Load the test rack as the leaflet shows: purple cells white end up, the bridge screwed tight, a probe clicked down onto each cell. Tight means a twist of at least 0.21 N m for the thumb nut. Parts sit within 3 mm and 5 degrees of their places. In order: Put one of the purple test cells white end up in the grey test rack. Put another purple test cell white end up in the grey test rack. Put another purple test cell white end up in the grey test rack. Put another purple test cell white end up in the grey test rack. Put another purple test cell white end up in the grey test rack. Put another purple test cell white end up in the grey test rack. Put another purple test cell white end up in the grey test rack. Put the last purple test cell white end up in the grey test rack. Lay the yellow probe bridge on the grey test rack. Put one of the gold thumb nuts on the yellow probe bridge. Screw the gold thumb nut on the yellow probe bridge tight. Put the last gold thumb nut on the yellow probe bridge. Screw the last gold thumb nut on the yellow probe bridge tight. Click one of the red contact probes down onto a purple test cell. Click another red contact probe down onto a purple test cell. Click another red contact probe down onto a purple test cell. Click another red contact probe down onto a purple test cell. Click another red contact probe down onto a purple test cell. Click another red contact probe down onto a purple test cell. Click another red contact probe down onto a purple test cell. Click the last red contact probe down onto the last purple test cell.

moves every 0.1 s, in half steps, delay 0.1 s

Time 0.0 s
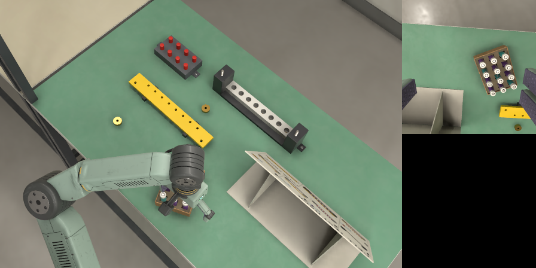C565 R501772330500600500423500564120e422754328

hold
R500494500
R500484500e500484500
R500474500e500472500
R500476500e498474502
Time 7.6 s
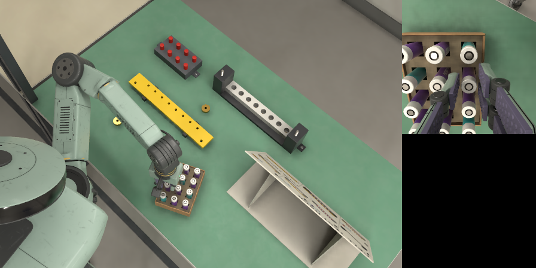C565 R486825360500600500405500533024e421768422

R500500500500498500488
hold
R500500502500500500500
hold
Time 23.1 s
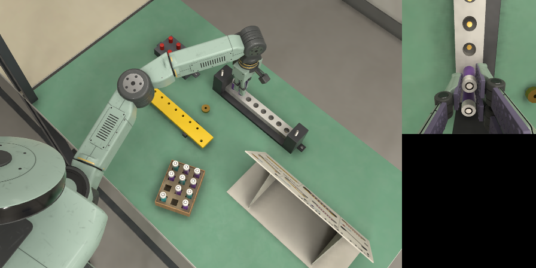C565 R547823447500600500431500427016e464777415

R500502500500500500509
hold
hold
R500500500
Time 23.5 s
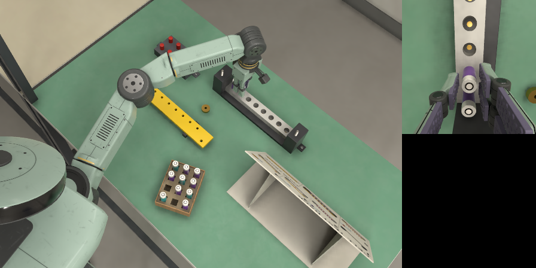C565 R547823447500600500431500427025e464777415

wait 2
R500472500
R498442498500502500500
R487424483502514500500
R473426464500526500500
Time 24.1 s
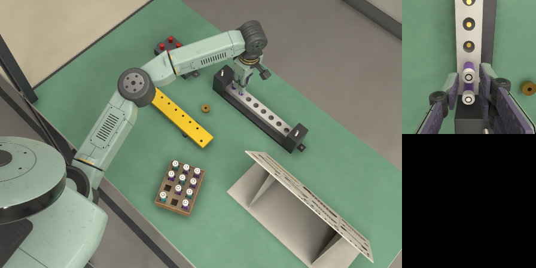C565 R546813446500600500428500430025e464772414

R455446442500530500500
R442472425500532502500
R437492418500532502500
R436498415498532502500
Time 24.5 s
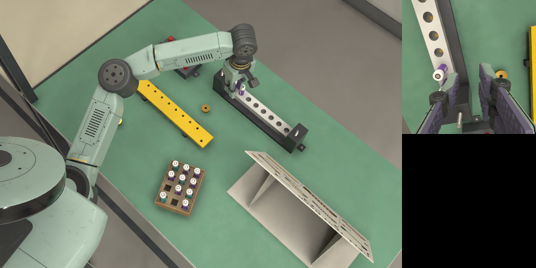C565 R535806431500600501414501449025e448767418

R434500413498532502500
R436498415498532502500
R436500415498532502500
R436500415498532502500
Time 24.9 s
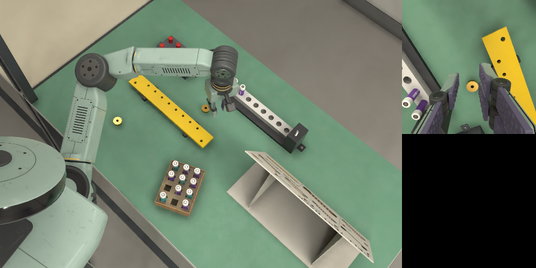C565 R522805413501600501404501471025e434766421

R434500413498532502500
R436500413496532501500
R436500413496532501500
R438500416498532502500
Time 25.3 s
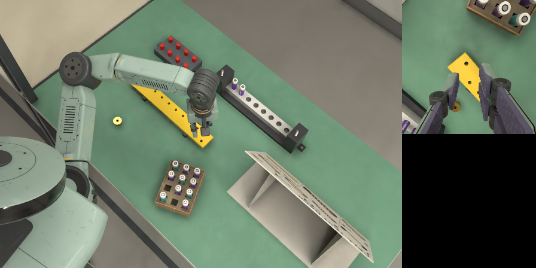C565 R508805394501600501400501494025e425767422

R436500415498532502500
R436502415498532502500
R437516418498532502500e485506501
R442532423497532504500
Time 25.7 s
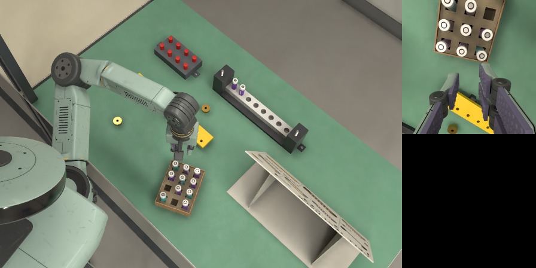C565 R495806376501600501402501518025e420767422

R462546447498526502500
R481552474498520502500
R494536491
R498516498
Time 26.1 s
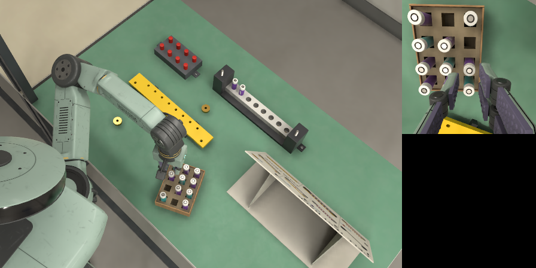C565 R489815369500600500405500532025e420772424

hold
R500500500
hold
hold
R500518500
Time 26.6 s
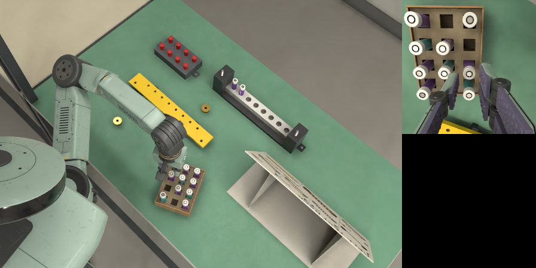C565 R489816369500600500405500532025e420773424

R500538498
R500544500
R500536500
R498522500
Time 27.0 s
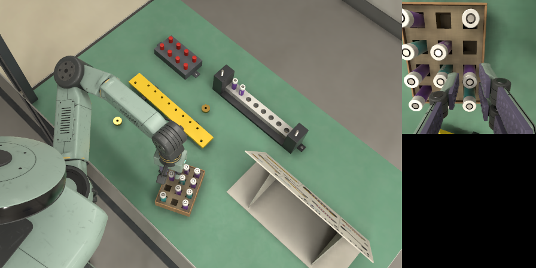C565 R489824369500600500405500532025e420776425

hold
hold
hold
R500500500500502500487
hold
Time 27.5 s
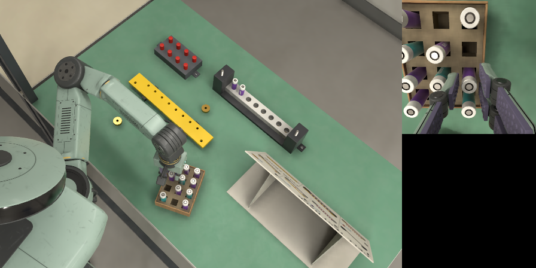C565 R489825369500600500405500532025e420777425

hold
hold
hold
hold
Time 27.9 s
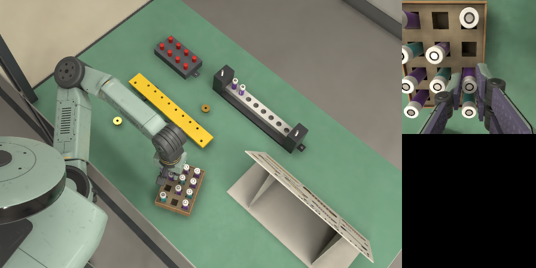C565 R489825369500600500405500533016e420777425

R500500500500500500494
hold
hold
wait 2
R500470500
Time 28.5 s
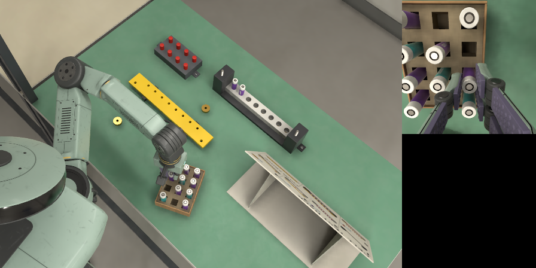C565 R489825369500600500405500533016e420777425

R502438500500498500500
R509414508500488500500
R517406518500476500500
R535412540500470500500
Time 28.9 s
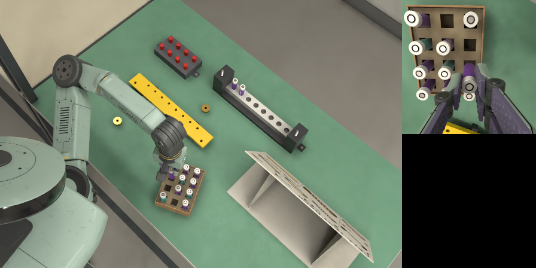C565 R490811370500600500404500527016e420769422

R553430558500468500500
R567456573500466500500
R571480580502468500500
R575496583502468500500
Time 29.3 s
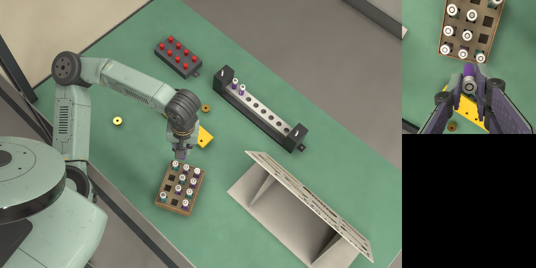C565 R502798383500600499400500503016e425762420

R575504583502468498500
R575510583502468498500
R575512583502468498500
R576512585502466498500
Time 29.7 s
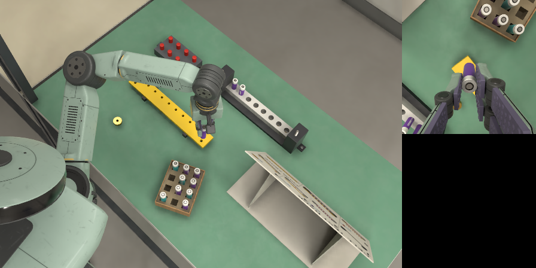C565 R517799400499600499402499480016e434762420

R576512585502466498500
R576512585502468498500
R575512583504468499500
R576512585504468499500
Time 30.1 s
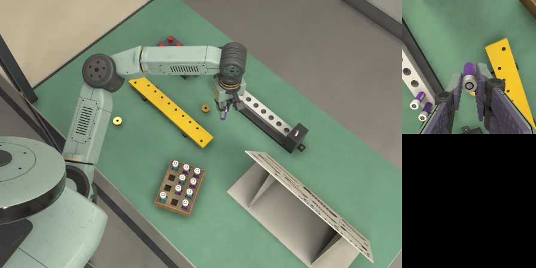C565 R533801419499600498410499457016e449764417

R576514585504468499500
R571528580502468498500
R565542572502468498500
R545556550504474499500
